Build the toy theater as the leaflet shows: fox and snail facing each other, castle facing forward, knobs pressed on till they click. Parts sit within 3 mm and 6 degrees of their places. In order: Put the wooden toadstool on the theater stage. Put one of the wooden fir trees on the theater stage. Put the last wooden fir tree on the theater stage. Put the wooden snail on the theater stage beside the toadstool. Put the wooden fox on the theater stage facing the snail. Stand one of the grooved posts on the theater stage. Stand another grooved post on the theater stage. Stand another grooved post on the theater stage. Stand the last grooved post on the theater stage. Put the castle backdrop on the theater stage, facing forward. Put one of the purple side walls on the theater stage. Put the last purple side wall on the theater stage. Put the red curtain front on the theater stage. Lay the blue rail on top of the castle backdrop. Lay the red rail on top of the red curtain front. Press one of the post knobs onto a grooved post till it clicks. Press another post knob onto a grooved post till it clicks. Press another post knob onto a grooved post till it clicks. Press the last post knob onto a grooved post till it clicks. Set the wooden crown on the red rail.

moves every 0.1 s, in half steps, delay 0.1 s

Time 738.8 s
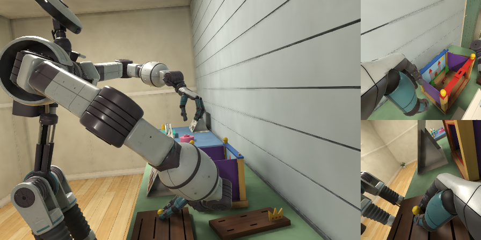C507 R475614501415552503507506600006t522539653i524576655m509555583e458515418 L511539610488596473409500541038t521471653i530413654m506413655e414463714

Rt500491500i499510500m500499504
Rt500490500i498515499m500498505
Ri498514499m500498505
Ri498512500m500499504
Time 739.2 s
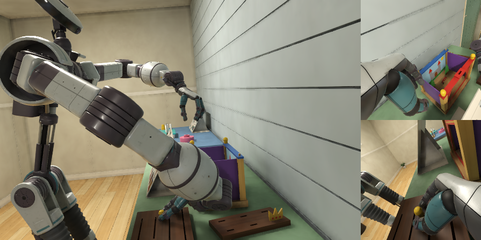C507 R475614501415552503507506600020t522530653i523586654m509553587e458515418 L510539610488596473409500541038t521471653i530413654m506413655e414463714

Ri498508500m500501505
Rm500502504
Ri498504501
Ri498503501
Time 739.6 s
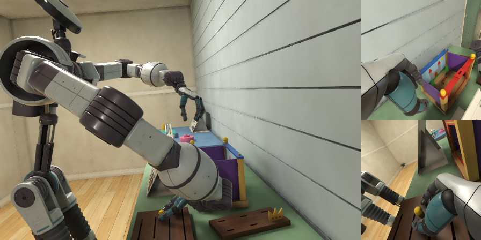C507 R475614501415552503507506600025t522528653i522592653m509554592e458515418 L510539610488596473409500541038t521471653i530413654m506413655e414463714

hold
R500504500i498502501
hold
Ri499501501
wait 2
R500492498i498501500
R498478498
R498464498498500494500i499499500
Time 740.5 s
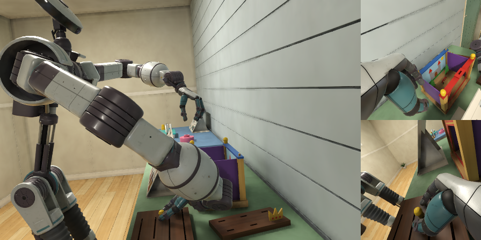C507 R475614501415552504507505600025t522527653i522591655m509554592e458515418 L510539610488596473409500541038t521471653i530413654m506413655e414463714

R496460500498502488500i500498500
R496466500498506480500
R494480500495508474500i501498500e471458459
R494490500493508470500
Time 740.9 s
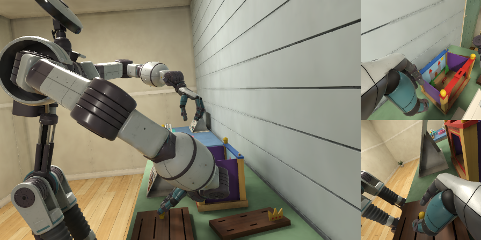C507 R475607500419558504509507599024t522527653i522590655m509554592e454509412 L511539610488596473409500541038t521471653i530413654m506413655e414463714

R492490500493508468500
R490492498495510466500
R490492498495510466500
R492490500495508466500
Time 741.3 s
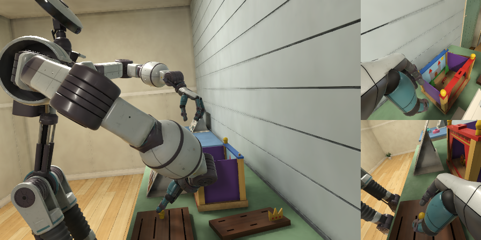C507 R474606500434575505517508598024t522527653i523589655m509554592e447501404 L511539610488596473409500541038t521471653i530413654m506413655e414463714

R492490500495508466500e463464467
R492490500495508466500
R492490500495510466500
R492492500493508466500
